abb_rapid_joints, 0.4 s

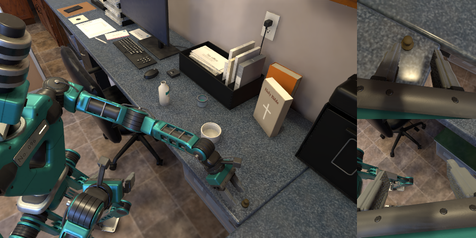R joints 51 32 -33 122 -84 88 -24, 351 -28 189, -9 75 -65, 99 14 3, 94. L joints 68 3 -46 42 -135 53 -1, 736 45 55, 63 -33 -71, -46 -89 1, 50. Torso joints 71. Camera 611 -366 837, -12 68 -72, 99 17 -1
T_ROB_R: MoveAbsJ [51.3,32.2,-32.8,122.0,-83.5,87.8,-23.8], vmax, fine, tool0;
T_ROB_R: g_MoveTo 94.0;
T_ROB_L: MoveAbsJ [67.7,3.5,-45.9,42.1,-135.4,53.1,-1.2], vmax, fine, tool0;
T_ROB_L: g_MoveTo 49.8;
Set_torso [70.8];

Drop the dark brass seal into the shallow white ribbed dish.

T_ROB_R: MoveAbsJ [51.4,32.2,-32.7,121.9,-83.4,88.0,-23.7], vmax, fine, tool0;
T_ROB_L: MoveAbsJ [68.7,3.8,-45.7,43.3,-135.3,54.9,-0.6], vmax, fine, tool0;
Set_torso [55.6];
